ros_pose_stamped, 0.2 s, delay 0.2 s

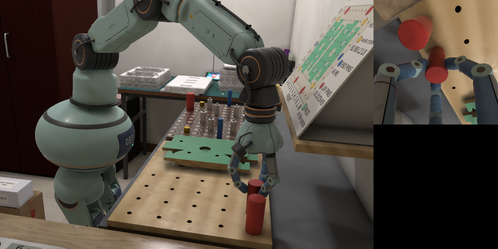R 535 -406 963, 5 0 -100, -58 81 -3, 27, tips 0 -21 146, 20 12 146, -17 10 146. Base. Camera 500 -1054 1311, -17 93 -32, 98 19 3
pose: {position: {x: 0.5355, y: -0.4063, z: 0.9632}, orientation: {x: -0.308, y: 0.951, z: -0.008, w: 0.026}}
gripper: {position: 0.0268}
thumb: {thumb_x: 0.0000, thumb_y: -0.0208, thumb_z: 0.1457}
index: {index_x: 0.0200, index_y: 0.0119, index_z: 0.1456}
middle: {middle_x: -0.0175, middle_y: 0.0101, middle_z: 0.1460}
base: {forward: 0.0000, left: 0.0000, turn_left: 0.000}

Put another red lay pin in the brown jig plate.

pose: {position: {x: 0.5345, y: -0.4067, z: 0.9733}, orientation: {x: -0.308, y: 0.951, z: -0.008, w: 0.026}}
gripper: {position: 0.0123}
thumb: {thumb_x: 0.0000, thumb_y: -0.0009, thumb_z: 0.1357}
index: {index_x: -0.0050, index_y: -0.0031, index_z: 0.1306}
middle: {middle_x: 0.0084, middle_y: -0.0049, middle_z: 0.1290}
